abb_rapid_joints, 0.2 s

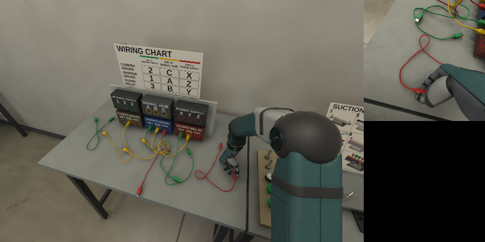R joints -15 34 102 50 -52, 483 97 32, -32 -58 -75, 24 72 -66, 3, tips 17 34 124, 17 59 126, 7 45 63. Torso joints 598. Base. Head 17 41. Camera 21 198 708, 72 22 -66, 30 -95 0
MoveAbsJ [-15.2,34.1,102.2,50.4,-51.7], vmax, fine, tool0;
g_MoveTo 2.9;
Set_thumb [17.1,34.2,124.1];
Set_index [16.8,59.2,125.7];
Set_middle [6.9,45.2,62.6];
Set_torso [598.3];
Set_base [0.0,0.0,0.0];
Set_head [17.3,41.3];

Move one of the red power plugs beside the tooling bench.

MoveAbsJ [-15.4,35.2,101.1,50.9,-52.0], vmax, fine, tool0;
g_MoveTo 0.0;
Set_thumb [17.1,48.3,119.1];
Set_index [17.8,45.2,119.7];
Set_head [17.4,41.3];
